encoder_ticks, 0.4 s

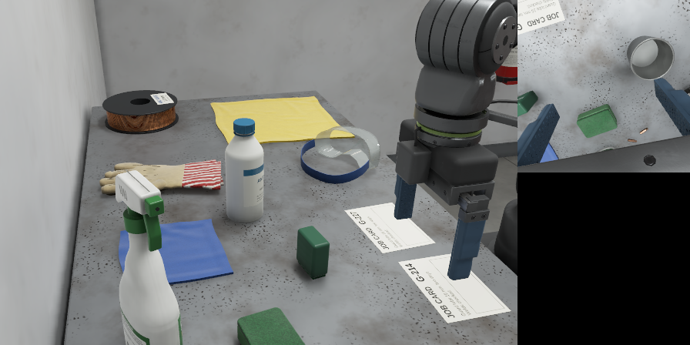R joints -29 12 90 0 78 29, 405 211 202, -1 0 -100, 0 100 0, 109. Camera 708 641 528, -21 -87 -45, -97 24 1
1722,2181,3076,2051,2938,2373,109

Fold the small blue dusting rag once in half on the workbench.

1844,2255,3012,2054,2953,2244,61
